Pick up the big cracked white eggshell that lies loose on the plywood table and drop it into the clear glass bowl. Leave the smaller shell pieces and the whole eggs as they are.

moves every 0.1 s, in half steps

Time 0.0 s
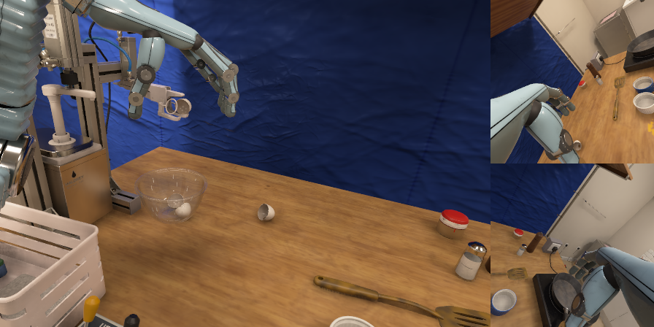C524 R556519284500600500592500539108t516523626i525655627m507655627r489656622l472656603e542505204 L479530357500600500408500461108t516477626i525345627m507345627r489344622l472344603e413551347

hold
R498492499 L498494499
R497478498e490474494 L497478498e506486501
R495460497501500498500e482452487 L495462497501500498500e506470501
R494448494e479444488 L496450495e503456499
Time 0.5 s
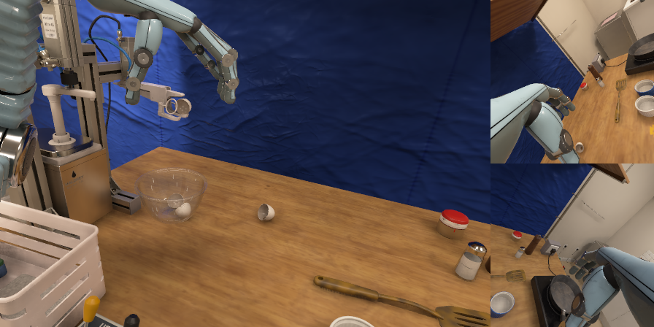C524 R555514284501600500592499539108t516523626i525655627m507655627r489656622l472656603e540500203 L478525357501600500408501461108t516477626i525345627m507345627r489344622l472344603e414547347

R498446496e479448492 L498448496e501450498
R503456499e482456494 L502456501e499456497
R502466501e489464496 L502464501e498464499
R502468501e490462494 L500466500e498466499
R503468499e490460494 L501466498e498464499
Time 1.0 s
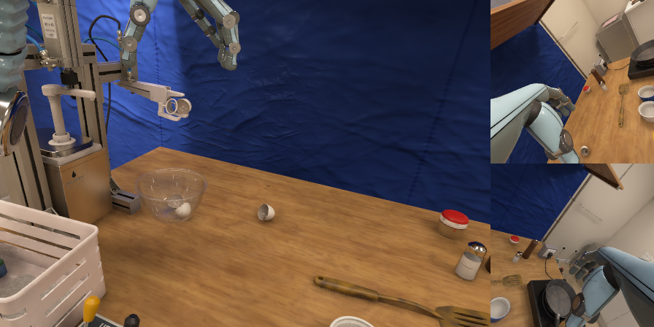C524 R555501284501600500592499539108t516523626i525655627m507655627r489656622l472656603e535487201 L478512356500600500408500461108t516477626i525345627m507345627r489344622l472344603e414535347

R503476499e492464493 L503474499500500500500e500472500
R504490500499500502500e498480496 L504488500e503488502
Re501494498 Le506500501
hold
R498498499 L498498499500500500500
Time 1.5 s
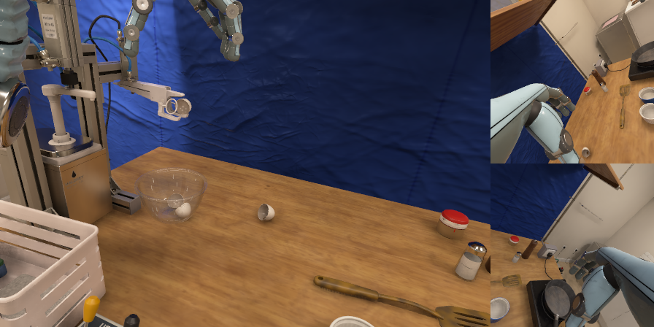C524 R556499284500600499592500539108t516523626i525655627m507655627r489656622l472656603e534482200 L479510357500600500408500461108t516477626i525345627m507345627r489344622l472344603e414531347

L498498499
L500500500t500496500i500505500m500505500r500505500l500503502
L510512510502494501500t500492502i500512500m500512500r500512500l500509503e492502498
L521526524502484501500t500490501i500512500m500512500r500512500l500511502e488506497
L532540537502476501500t500490500i500512500m500512500r500512500l500512500e496514500
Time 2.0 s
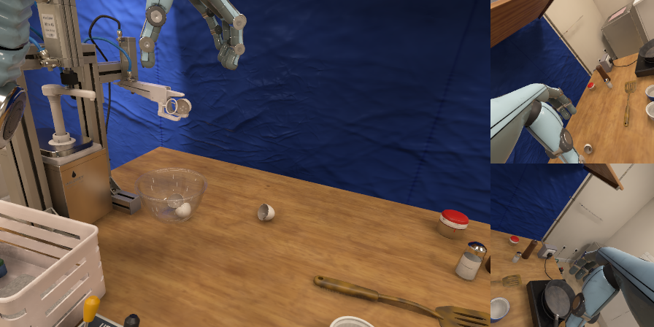C524 R556499284500600499592500539108t516523626i525655627m507655627r489656622l472656603e534482200 L481513359499600500410499456097t516470628i525356627m506356627r489355622l472354607e413532346

L539556548502470501500t500487500i500512500m500512500r500512500l500510499e497518501
L545568558501466503500t500491500i500505500m500505500r500505500l500504500
L543570562501466503500i500504500m500504500r500504500l500502500
L540572558502466501500t500495499m500502500l500501500
L540574558502464501500t500496500
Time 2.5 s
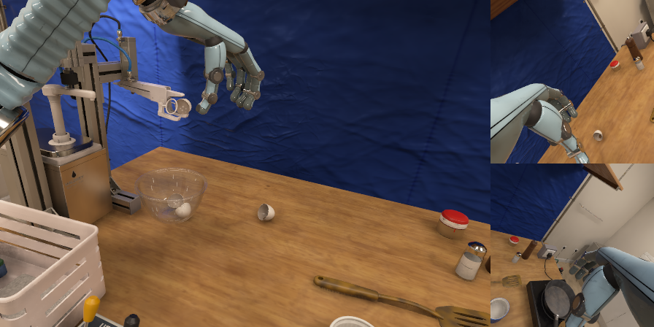C524 R555499284500600500592500539108t516523626i525655627m507655627r489656622l472656603e534483200 L494533377496600500431497428073t516457628i525367627m506367627r489366622l473364606e412535346

L543576557502464501500i500503500m500502500
L541578556502466501500i500501500m500501500
L541576556503466499500
L539574557501464498500i500499500e537480508
L536574558501464498500e556516514
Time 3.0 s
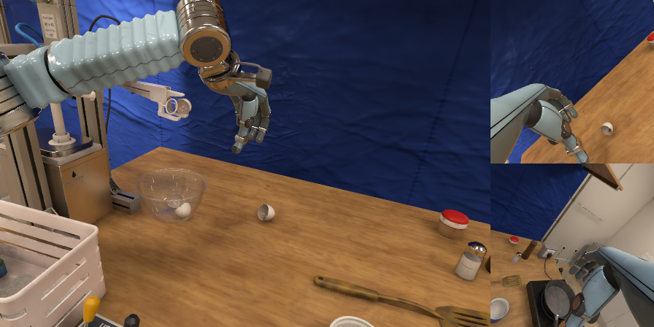C524 R555499284500600500592500539108t516523626i525655627m507655627r489656622l472656603e534482200 L504554393494600498459495409070t516455628i525368627m506368627r489367622l473364606e418529347

L536574558501464498500
L536578558501464498500
L534578557503466499500
L533578554503466499500
L532576553503464499500
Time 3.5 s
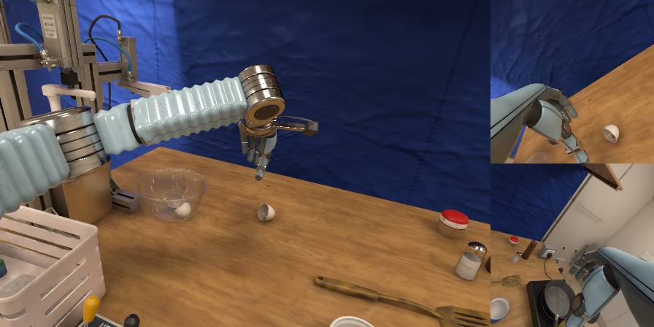C524 R555499284500600500592500539108t516523626i525655627m507655627r489656622l472656603e534483200 L514576409495600495492495400070t516455628i525368627m506368627r489367622l473364606e439544350

L527572548503464499500
L523568544504466498500
L521562540505466499500
L519558534505466499500
L516546523505472499500
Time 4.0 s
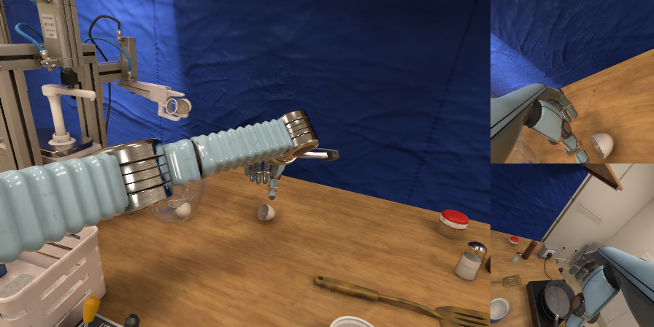C524 R556499284500600500592500539108t516523626i525655627m507655627r489656622l472656603e534483200 L519594420497600495524496403070t516455628i525368627m506368627r489367622l473364606e464551344

L511530513504480500500
L506514506504490500500
hold
hold
hold
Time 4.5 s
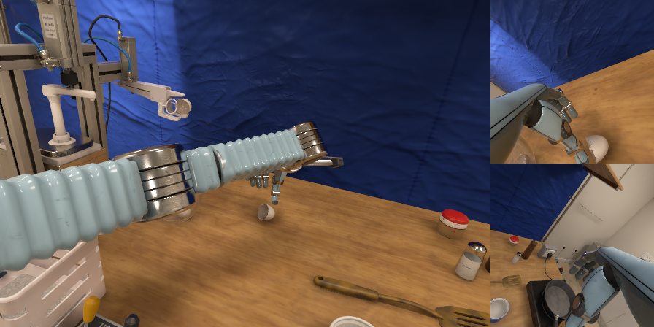C524 R556499284500600499592500539108t516523626i525655627m507655627r489656622l472656603e534483200 L521597421497600497530498405070t516455628i525368627m506368627r489367622l473364606e472551340

L500498500
hold
L500510500500498500500
L502532501502496501500
L502548501503494499500e525508480
L501554498
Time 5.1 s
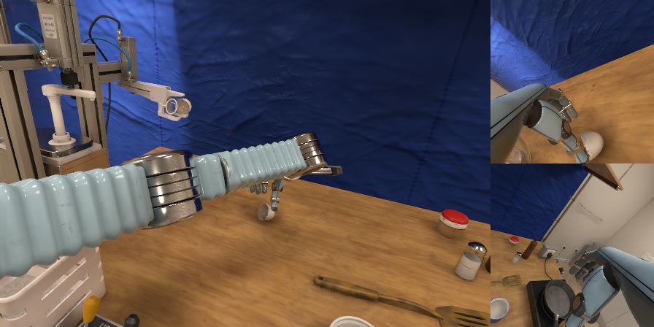C524 R556499284500600499592500539108t516523626i525655627m507655627r489656622l472656603e534483200 L521602422497600498532499405070t516455628i525368627m506368627r489367622l473364606e476552337

L499548497
L498540499
L500526500
L499512497
hold
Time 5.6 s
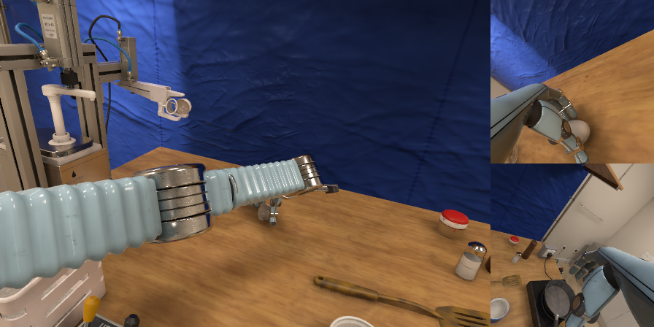C524 R556499284500600500592500539108t516523626i525655627m507655627r489656622l472656603e534482200 L521613422497600498533499406070t516455628i525368627m506368627r489367622l473364606e479555334

hold
hold
L500498500t500490500i500511500m500511500r500511500l500511500
Lt500488500i500512500m500512500r500512500l500512500
Lt500488499i500512500m500512500r500512500l500511500
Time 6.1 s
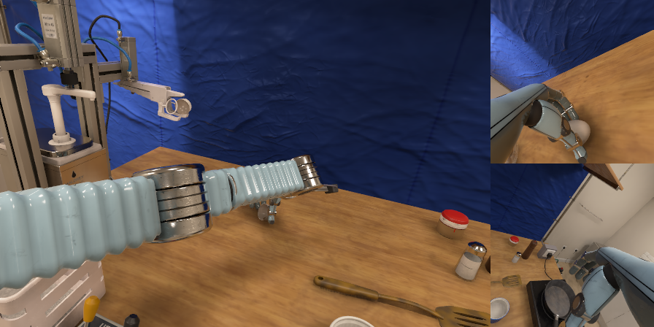C524 R556499284500600500592500539108t516523626i525655627m507655627r489656622l472656603e534482200 L521613422497600498533499406050t516445628i525379627m506379627r489377622l473375606e479555334

Lt500489499i500512500m500512500r500512500l500512500
Lt500489499i500505500m500505500r500510500l500510500
Lt499500500i500500499m500500499l500505500
Lt500499500i500500499m500501499l500501500
Li500502500
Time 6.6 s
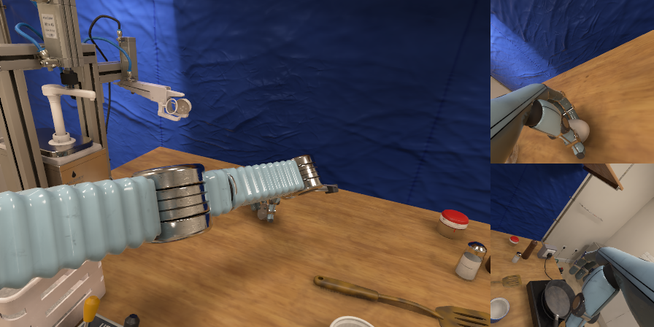C524 R556499284500600499592500539108t516523626i525655627m507655627r489656622l472656603e534482200 L521613422497600498533499406041t516440627i525384627m506381627r489389622l473385606e479555334

L500492500
L498478499t500499500
L497460498501500503500
L492448498500500504500
L492444498501498505500
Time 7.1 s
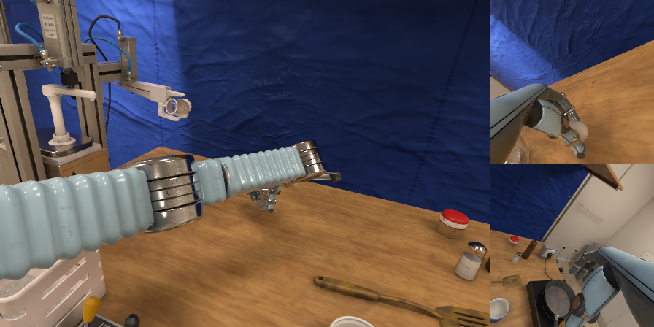C524 R556499284500600499592500539108t516523626i525655627m507655627r489656622l472656603e534482200 L520603422495600499533500406040t516440627i525385627m506382627r489389622l473385606e475553337

L490448497502498508500l500501500
L492462498500500507500
L496482500
hold
hold
hold
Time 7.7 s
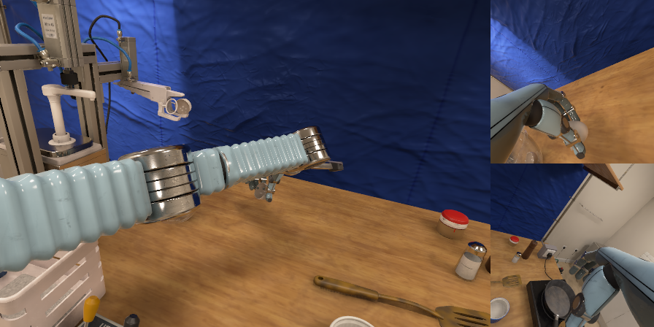C524 R556499284500600499592500539108t516523626i525655627m507655627r489656622l472656603e534482200 L518597421492600499534502406040t516440627i525385627m506382627r489389622l473386606e474551339

L482480494502498504500
L462460490505496507500
L438452483506498510500
L421452477506502513500
L410458476510504515500e393490533
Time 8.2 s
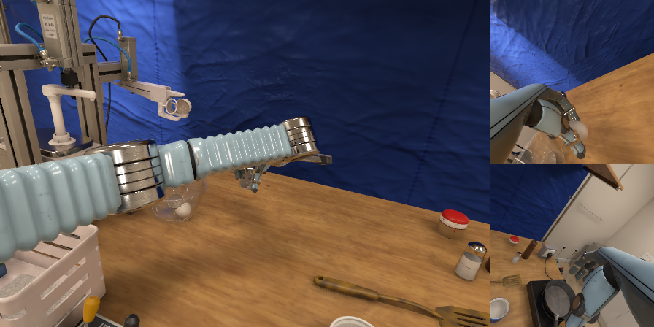C524 R556499284500600499592500539108t516523626i525655627m507655627r489656622l472656603e534482200 L506588418484599505534510406040t516440627i525385627m506382627r489389622l473386606e458552345

L405468477512504516500e395480525
L402482482509502517500e402478517
L399494487508500518500
L399510495504494521500
L403522504499490522500
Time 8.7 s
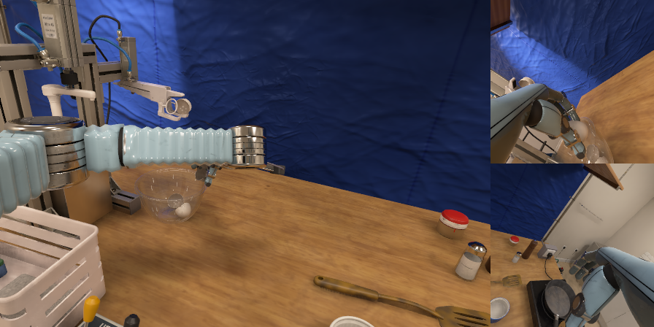C524 R556499284500600499592500539108t516523626i525655627m507655627r489656622l472656603e534482200 L478584415469594514530524408040t516440627i525385627m506382627r489389622l473386606e432546349

L412536509496486523500
L422546510495484520500
L442548508494486515500
L459546504494488510500
L470542496497492510500
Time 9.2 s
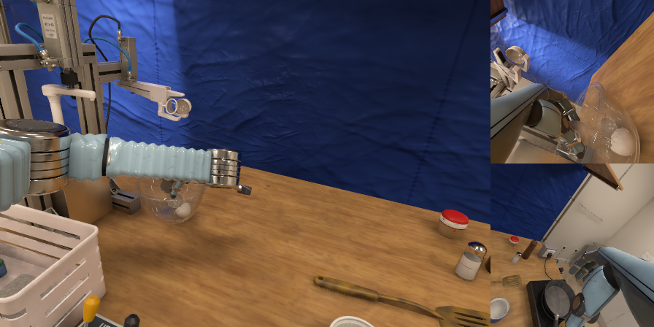C524 R556499284500600500592500539108t516523626i525655627m507655627r489656622l472656603e534482200 L459596416453588505538525411040t516440627i525385627m506382627r489389622l473386606e427549348

L477538496499494506500
L483534497
L486530496
L493516496
hold
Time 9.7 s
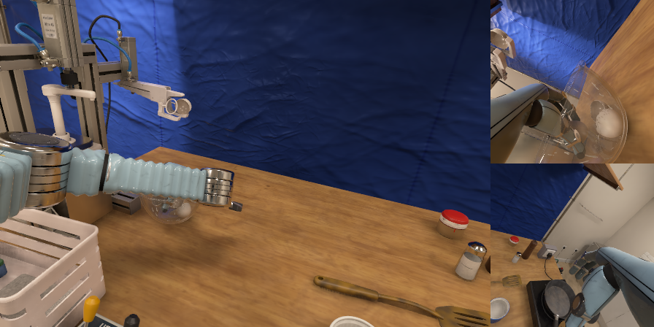C524 R556499284500600499592500539108t516523626i525655627m507655627r489656622l472656603e534482200 L454604415450587503539525412040t516440627i525385627m506382627r489389622l473386606e426553347

hold
hold
Lt501499500
Lt500499500m500501500
Lt500501500i500499500m500499500r500499500l500499500
Lt500504500i500496500m500496500r500496500l500496500
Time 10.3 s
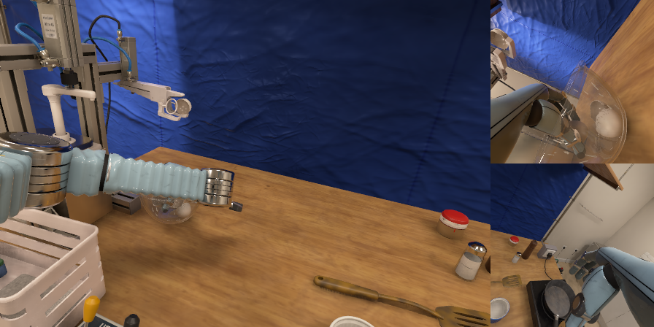C524 R556499284500600499592500539108t516523626i525655627m507655627r489656622l472656603e534482200 L454604415451587503539525412040t516440627i525385627m506382627r489389622l473386606e426553347

L498500499t500506500i500494500m500494500r500494500l500494500
Lt500508500i500491500m500493500r500486500l500490499
Lt500505500i500493500m500496500l500491500
L500498500l500493500
L500496500l500496500
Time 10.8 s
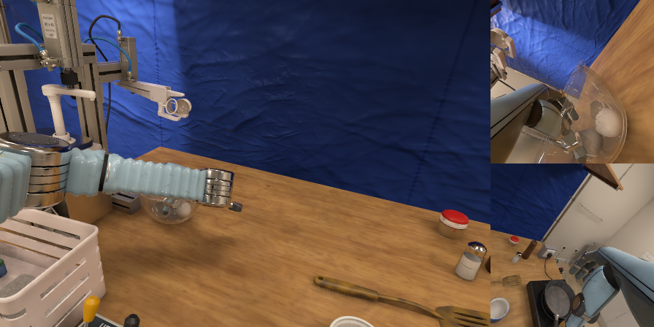C524 R556499284500600499592500539108t516523626i525655627m507655627r489656622l472656603e534482200 L454604415451587503539525412056t516447628i525375627m506374627r489374622l473373606e426553347

L506484501
L513470501e507482504
L521458500501504498500l500499500
L528450500503508495500
L541444496504510489500
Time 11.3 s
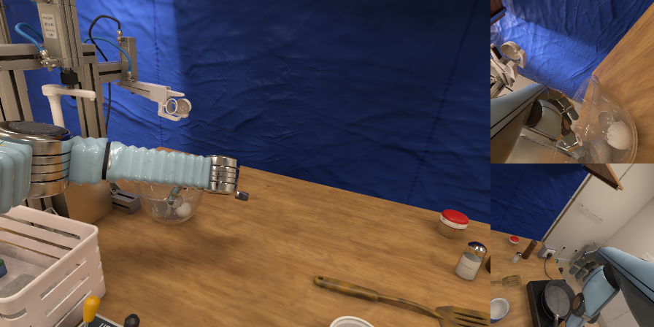C524 R556499284500600499592500539108t516523626i525655627m507655627r489656622l472656603e534482200 L458597416452587505538526411056t516447628i525374627m506374627r489374622l473371606e427549348

L555442493506514485500
L571450490506516482500
L579460491502514480500
L586470495499510478500
L589482498497504482500
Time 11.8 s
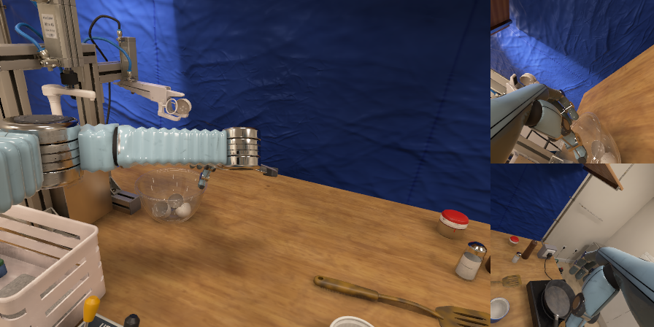C524 R556499284500600499592500539108t516523626i525655627m507655627r489656622l472656603e534482200 L479584414469594513530522407056t516447628i525374627m506374627r489373622l473371606e433547349

L589490506494500483500
L584496511493500484500
L567498511494498490500
L548498509495498493500e553494492
L523498504
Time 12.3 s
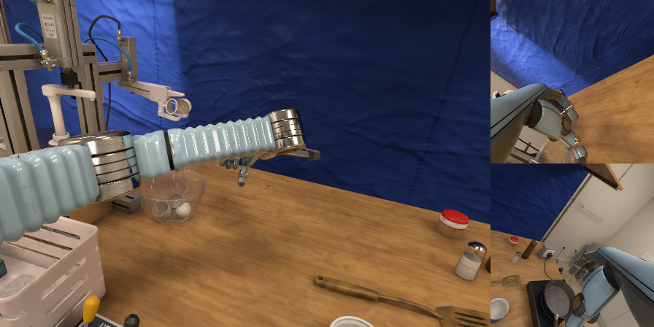C524 R556499284500600499592500539108t516523626i525655627m507655627r489656622l472656603e534482200 L499583416480598506533513407056t516447628i525374627m506374627r489373622l473371606e453549347

hold
hold
L499500502
hold
hold
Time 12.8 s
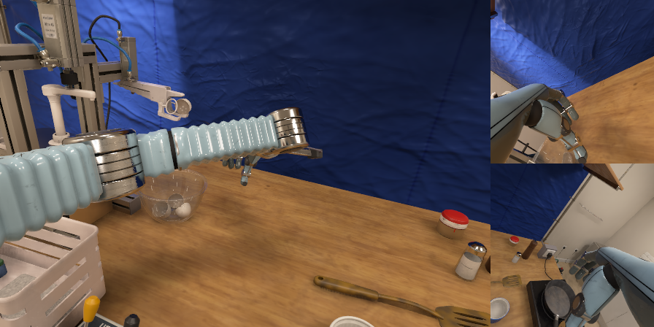C524 R556499284500600499592500539108t516523626i525655627m507655627r489656622l472656603e534482200 L501583417481598506533512407056t516447628i525374627m506374627r489373622l473371606e453549347

hold
hold
hold
hold
hold
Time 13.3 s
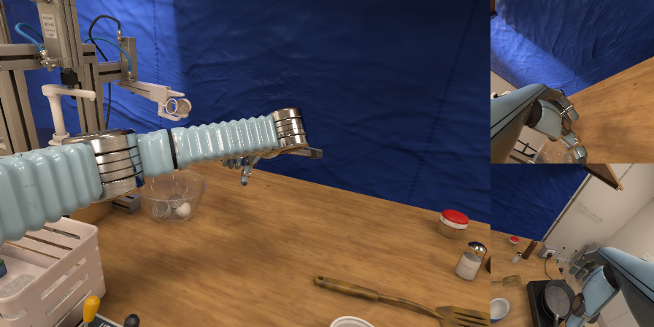C524 R556499284500600499592500539108t516523626i525655627m507655627r489656622l472656603e534482200 L501583417481598506533512407056t516447628i525374627m506374627r489373622l473371606e453549347

hold
hold
hold
hold
hold
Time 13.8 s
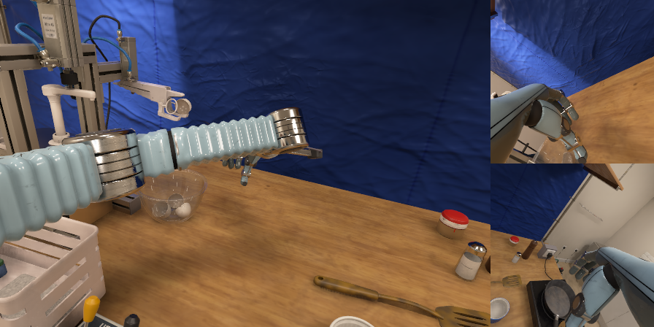C524 R556499284500600499592500539108t516523626i525655627m507655627r489656622l472656603e534482200 L501583417481598506533512407056t516447628i525374627m506374627r489373622l473371606e453549347

done
